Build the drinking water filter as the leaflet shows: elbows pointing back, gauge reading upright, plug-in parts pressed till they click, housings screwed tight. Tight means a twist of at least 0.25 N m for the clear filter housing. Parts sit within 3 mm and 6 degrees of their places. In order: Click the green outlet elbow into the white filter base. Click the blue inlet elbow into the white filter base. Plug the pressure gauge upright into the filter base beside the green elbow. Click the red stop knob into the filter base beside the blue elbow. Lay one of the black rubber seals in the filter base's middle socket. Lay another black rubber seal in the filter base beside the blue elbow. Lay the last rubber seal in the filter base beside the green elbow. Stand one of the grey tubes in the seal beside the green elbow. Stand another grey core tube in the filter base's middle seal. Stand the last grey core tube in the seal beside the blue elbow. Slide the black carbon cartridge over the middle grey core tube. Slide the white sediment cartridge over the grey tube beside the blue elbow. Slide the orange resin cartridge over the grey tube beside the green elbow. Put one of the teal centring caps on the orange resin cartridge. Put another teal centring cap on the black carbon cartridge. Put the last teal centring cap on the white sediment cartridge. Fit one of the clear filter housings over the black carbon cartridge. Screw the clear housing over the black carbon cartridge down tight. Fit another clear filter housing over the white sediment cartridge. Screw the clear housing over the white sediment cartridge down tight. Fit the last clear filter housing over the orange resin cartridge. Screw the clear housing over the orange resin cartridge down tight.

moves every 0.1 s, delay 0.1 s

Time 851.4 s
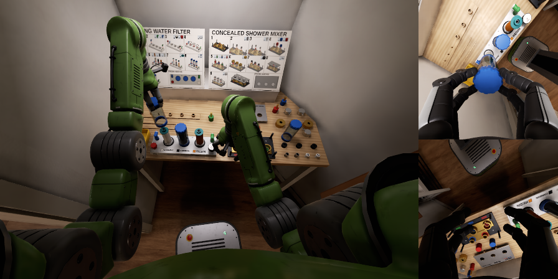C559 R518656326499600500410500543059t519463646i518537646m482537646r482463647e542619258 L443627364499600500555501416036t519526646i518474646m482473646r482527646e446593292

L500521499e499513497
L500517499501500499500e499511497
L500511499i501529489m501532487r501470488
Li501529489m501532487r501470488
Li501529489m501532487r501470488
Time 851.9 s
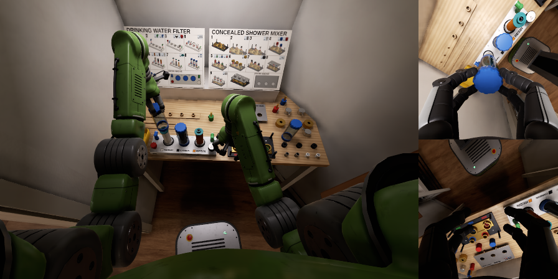C559 R518655326499600500410500543059t519463646i518537646m482537646r482463647e542619258 L443635364500600501555501416036t519526646i518474646m482473646r482527646e446597290

Li501529489m501532487r501470488
Li501529489m501532487r501470488
Li501529489m501532487r501470488
Li501529489m501532487r501470488
Li501529489m501532487r501470488
Li501529489m501532487r501470488
L500501498i501529489m501532487r501470488
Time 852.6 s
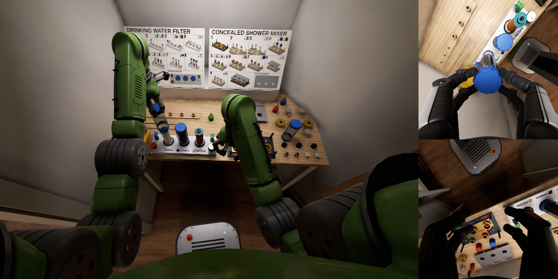C559 R518655326499600500410500543059t519463646i518537646m482537646r482463647e542619258 L443635364500600501555501416036t519526646i518474646m482473646r482527646e445597291

L499507497i501529489m501532487r501470488
L499515497i501529489m501532487r501470488
L500523497i501529489m501532487r501470488
L500529498i501529489m501532487r501470488
L500532499i501529489m501532487r501470488
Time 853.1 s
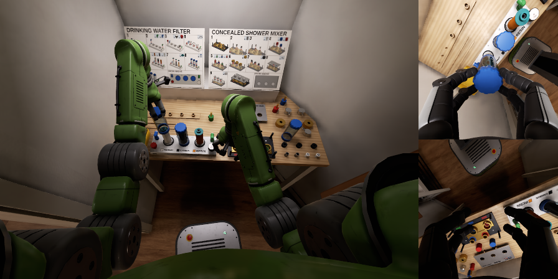C559 R518655326499600500410500543059t519463646i518537646m482537646r482463647e542619258 L443643363500600501555501416036t519526646i518474646m482473646r482527646e445604290

L500532499i501529489m501532487r501470488
L500532499i501529489m501532487r501470488
L500529498i501529489m501532487r501470488
L500521498i501529489m501532487r501470488
L500512498i501529489m501532487r501470488
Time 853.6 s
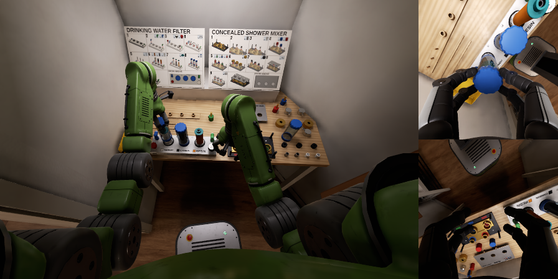C559 R518655326499600500410500543059t519463646i518537646m482537646r482463647e542619258 L442660363500600500555500416036t519526646i518474646m482473646r482527646e445614288

L500505499i501529489m501532487r501470488
Li502529489m501532487r502470488
Li502529489m501532487r502470488
Li502529489m502532487r502470488
Li502529489m502532487r502470488
Li502529489m502532487r502470488
Li502529489m502532487r502470488
Li502529489m502532487r502470488
Li502529489m502532487r502470488
L500501498i502529488m502532486r502470487
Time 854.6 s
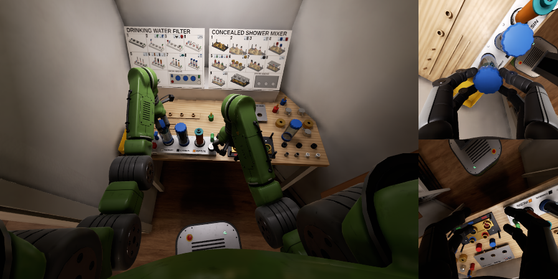C559 R518655326499600500410500543059t519463646i518537646m482537646r482463647e542619258 L442662363500600501555501416036t519526646i518474646m482473646r482527646e445615288

L501502498i502529488m502532486r502470487
L501504498i502529489m502532487r502470488
L501505499i502529489m502532487r502470488
L500505499i502529489m502532487r502470488
L500503499i502529489m502532487r502470488
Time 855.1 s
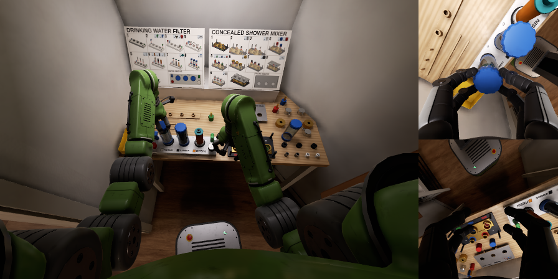C559 R518655326499600500410500543059t519463646i518537646m482537646r482463647e542619258 L443665363500600501555501416036t519526646i518474646m482473646r482527646e446616287

Li502529489m502532487r502470488
Lt499479492m500531488
hold
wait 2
L499500498500510500500
L499500498500522500500
